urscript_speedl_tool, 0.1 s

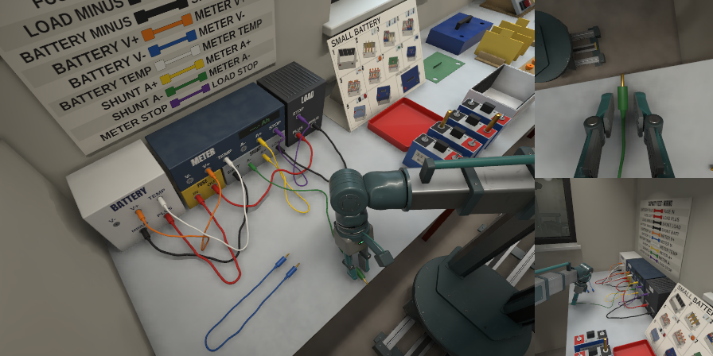R 171 677 238, 20 92 -34, -87 0 -50, 23. Base. Camera 700, -5 80 60, 100 6 0

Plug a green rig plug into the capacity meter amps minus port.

speedl(in_tool([-0.002, 0.000, 0.006, -0.04, 0.00, -0.02]), a=5)
rq_move(255)
set_base([0.000, 0.000, 0.00])
